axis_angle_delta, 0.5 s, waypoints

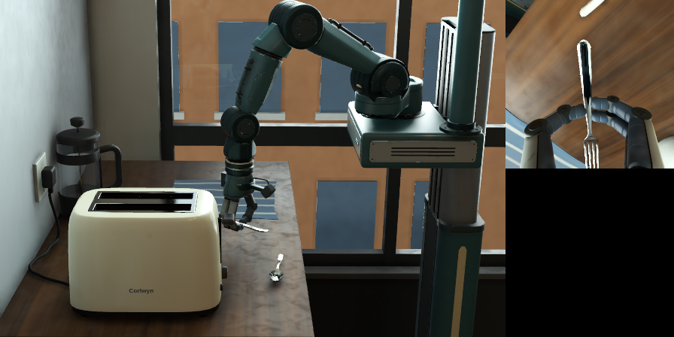R 417 251 37, 1 0 -100, 60 80 1, 4, tips 0 -11 107, 10 7 108, -10 7 109. Camera 401 1898 724, -1 -95 -32, -100 1 1

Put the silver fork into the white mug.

position: 2.3 0.6 5.6; rotation: 0.05 -0.04 -1.00 34.6; gripper: 0.0; thumb: 0.0 0.5 -0.3; index: 0.0 -0.6 -0.3; middle: 0.0 -0.5 -0.3
